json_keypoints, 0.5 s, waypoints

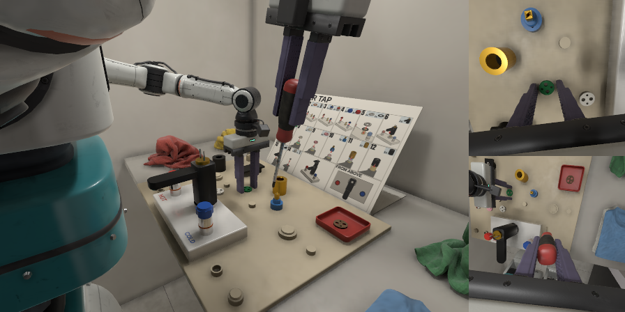R 395 -112 303, 0 21 -98, 0 -98 -21, 29. L 492 146 26, 0 0 -100, -100 -5 0, 39. Base. Camera 117 -397 382, 49 79 -36, 85 -53 -2
{"right": {"points": [395.5, -137.0, 419.8, 395.2, -87.8, 307.7, 395.3, -135.3, 297.4]}, "left": {"points": [491.3, 145.4, 146.0, 462.2, 144.3, 25.9, 521.1, 147.1, 26.1]}, "base": [0.0, 0.0, 0.000]}

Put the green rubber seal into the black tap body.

{"right": {"points": [395.5, -137.0, 420.1, 395.2, -101.6, 305.0, 395.2, -121.5, 300.7]}, "left": {"points": [492.2, 145.5, 144.1, 462.6, 143.7, 24.1, 521.5, 146.1, 24.0]}, "base": [-0.2, 0.0, 0.000]}
